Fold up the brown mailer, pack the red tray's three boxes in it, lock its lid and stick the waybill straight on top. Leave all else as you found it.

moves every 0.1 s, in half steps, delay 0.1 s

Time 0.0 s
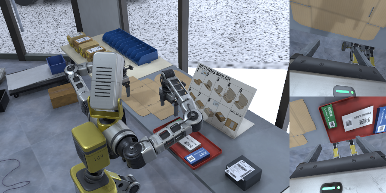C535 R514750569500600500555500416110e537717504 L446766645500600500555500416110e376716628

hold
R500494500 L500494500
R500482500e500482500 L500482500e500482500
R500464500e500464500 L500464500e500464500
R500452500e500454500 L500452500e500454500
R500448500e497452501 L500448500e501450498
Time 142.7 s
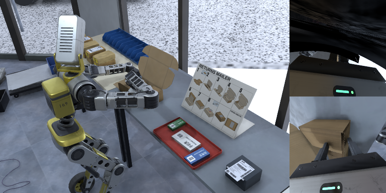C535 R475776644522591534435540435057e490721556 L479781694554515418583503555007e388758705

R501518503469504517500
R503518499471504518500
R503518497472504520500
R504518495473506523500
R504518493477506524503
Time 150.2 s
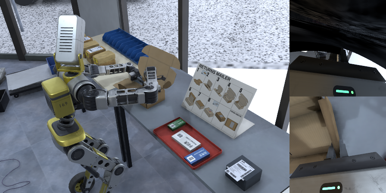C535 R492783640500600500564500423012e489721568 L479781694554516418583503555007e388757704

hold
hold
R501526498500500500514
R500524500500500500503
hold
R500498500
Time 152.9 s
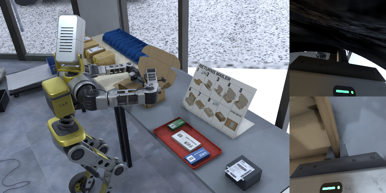C535 R492786639500600500564500423013e489722567 L479781694554515417583503555007e388757704

R503512499
R503516499
hold
hold
hold
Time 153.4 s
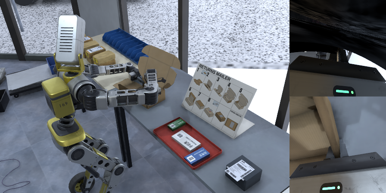C535 R493787639500600501564500423013e489723568 L479781694554515417583503555007e388757704

R501504498498500499504
R498500499498500499511
Re501492504
R496496505
hold
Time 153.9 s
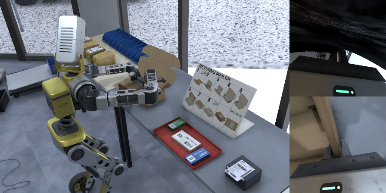C535 R492787639500600500564500423024e489722568 L479781694554515417583503555007e388757705

hold
hold
R502502501492500512497
R502502501482500523494
R501502498478500528500
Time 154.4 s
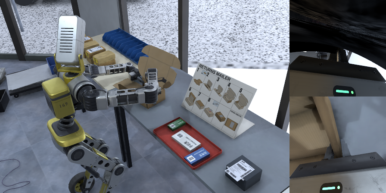C535 R492787640495600496564500423018e489722570 L479781694554515418583503555007e388757705

R501502498478500526495
R503504499479500525500
R503506499480500523497
R501512498487500514500
R501518498
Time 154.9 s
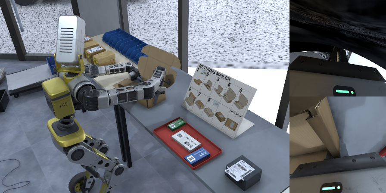C535 R493787639472593477564500423013e485725583 L479781694555515418583503556007e388757705

R501524498497502501509
R501526498
R501520498
hold
hold
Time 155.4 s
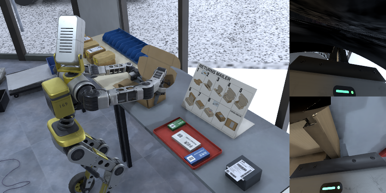C535 R493789640473593477564500423013e484726585 L479781694555515418583503556007e388757705

R499514496497498503490
R499512496497496503500 L501502498499502502514
hold
hold
hold
